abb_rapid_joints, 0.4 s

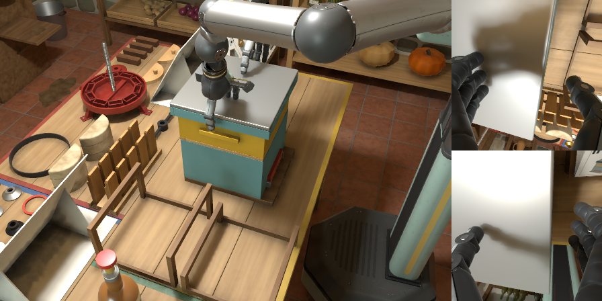R joints 96 12 -108 88 -60 5 -96, 547 43 338, 6 22 -97, -10 -97 -22, 109, tips 0 -64 145, 23 63 147, 0 62 147, -23 63 147. L joints 95 51 -108 88 -66 14 32, 573 287 336, 1 -25 -97, 11 96 -25, 99, tips 0 59 145, 23 -58 147, 0 -57 147, -23 -58 147. Torso joints 942. Base. Camera 285 1189 1084, 21 -69 -69, -96 -28 -1
T_ROB_R: MoveAbsJ [95.6,11.7,-108.1,88.2,-59.9,5.5,-96.1], vmax, fine, tool0;
T_ROB_R: g_MoveTo 109.1;
T_ROB_R: Set_thumb [0.0,-64.4,145.1];
T_ROB_R: Set_index [23.0,62.9,146.7];
T_ROB_R: Set_middle [0.0,62.4,147.1];
T_ROB_R: Set_ring [-23.0,62.6,147.1];
T_ROB_L: MoveAbsJ [94.6,50.5,-107.6,87.7,-66.5,14.5,32.4], vmax, fine, tool0;
T_ROB_L: g_MoveTo 99.0;
T_ROB_L: Set_thumb [0.0,59.3,144.9];
T_ROB_L: Set_index [23.0,-57.8,146.6];
T_ROB_L: Set_middle [0.0,-57.4,146.9];
T_ROB_L: Set_ring [-23.0,-57.5,147.1];
Set_torso [941.5];
Set_base [0.0,0.0,0.0];

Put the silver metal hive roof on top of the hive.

T_ROB_R: MoveAbsJ [99.0,15.2,-105.5,95.7,-62.9,5.9,-92.2], vmax, fine, tool0;
T_ROB_R: g_MoveTo 109.7;
T_ROB_R: Set_thumb [0.0,-64.0,145.1];
T_ROB_R: Set_index [23.0,62.1,147.1];
T_ROB_R: Set_middle [0.0,62.5,147.1];
T_ROB_R: Set_ring [-23.0,62.3,147.1];
T_ROB_L: MoveAbsJ [98.4,54.9,-106.1,92.6,-70.8,15.3,32.9], vmax, fine, tool0;
T_ROB_L: g_MoveTo 99.4;
T_ROB_L: Set_thumb [0.0,59.0,145.5];
T_ROB_L: Set_index [23.0,-57.4,146.4];
T_ROB_L: Set_middle [0.0,-57.3,146.9];
T_ROB_L: Set_ring [-23.0,-57.0,147.0];
Set_base [-0.1,0.2,0.0];
